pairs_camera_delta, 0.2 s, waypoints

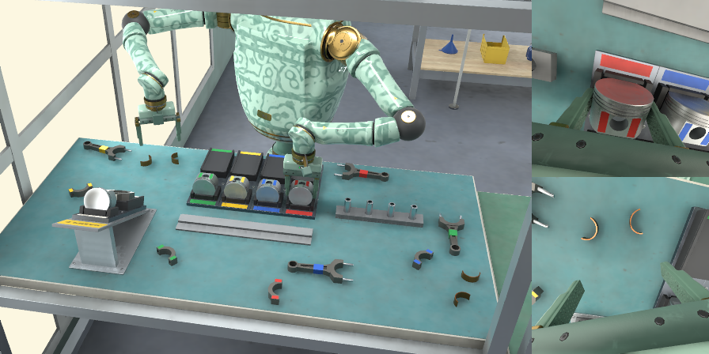R -342 -123 1970, 0 82 57, 97 -14 20, 110. L 108 47 1857, -1 82 57, -99 -10 12, 71. Base. Camera 1152, 1 -82 -57

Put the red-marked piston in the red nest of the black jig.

R: position x=+0 y=+0 z=+0 | L: position x=+0 y=+5 z=+3 rotation rx=-0.1 ry=+0.0 rz=+0.0 grip=-16
